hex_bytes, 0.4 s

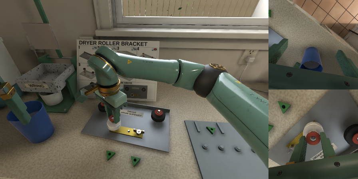R -77 349 309, 0 100 0, -73 0 68, 31. L -293 206 161, 0 100 0, -95 0 -31, 110. Base. Head -18 36. Camera 1332, 0 59 81, 100 0 0

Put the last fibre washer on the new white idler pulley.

805802843800800800FFF800800800800800800000800800800800800
